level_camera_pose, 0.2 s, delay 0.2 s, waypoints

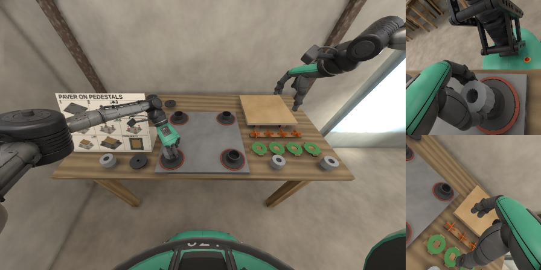R 290 266 406, 0 100 0, -18 0 98, 84, tips 15 -3 125, 24 96 126, 6 97 125, -10 40 66, -21 40 59. L -155 525 365, 0 100 0, -60 0 80, 49, tips 15 -14 124, 24 -79 125, 5 -78 125, -10 -43 56, -22 -42 51. Base. Head 0 45. Camera 590, 0 75 67, 100 0 0
R572566352500600500482500598084t500500500i500500500m500500500r500500500l500500500 L461631341500600500440500580049t500500500i500500500m500500500r500500500l500500500 B500500500 E500500

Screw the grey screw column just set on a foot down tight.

R572566352500600500481500598084r500501498 L461633341500600500448500585035t498466491i498517497m501516496
